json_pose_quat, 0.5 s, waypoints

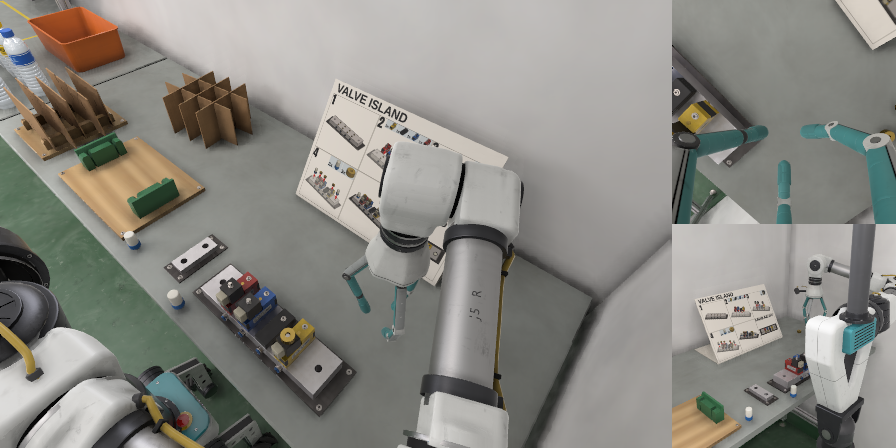R 420 -404 133, -1 1 -100, 30 -95 -1, 42, tips 0 -27 199, 24 14 199, -23 14 200. Base. Camera 134 -532 696, 51 42 -75, 65 -76 2
{"arm": {"position": [0.420, -0.404, 0.133], "rotation": [0.003, -0.988, -0.152, 0.004], "gripper": 0.042, "thumb": [0.000, -0.027, 0.199], "index": [0.024, 0.014, 0.199], "middle": [-0.023, 0.014, 0.200]}, "base": [0.000, 0.000, 0.000]}

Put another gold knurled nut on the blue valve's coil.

{"arm": {"position": [0.564, -0.512, 0.092], "rotation": [0.001, -0.987, 0.158, 0.003], "index": [0.025, 0.014, 0.199]}}
